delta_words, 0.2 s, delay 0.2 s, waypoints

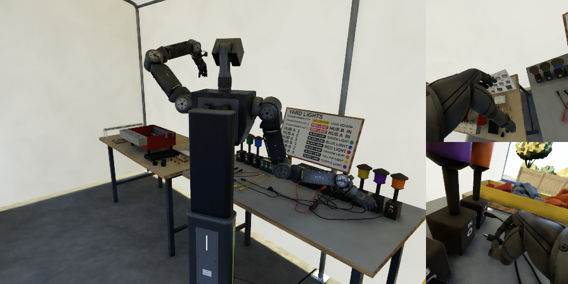R 769 709 1253, 48 86 18, 57 -15 -81, 2, tips 14 28 90, 16 46 92, 6 38 53, -8 36 47, -18 35 43. L -66 105 1855, 0 100 0, -38 0 -93, 81, tips 13 10 103, 18 -89 104, 3 -90 105, -11 -90 102, -24 -88 86. Base. Camera 1570, 0 28 96, 100 0 0

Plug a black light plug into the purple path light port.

R right 14 down 4 away 12 tipaway 0 close 1t501510495i503489493m500500500r500500500l501499501 L left 1 B500500500
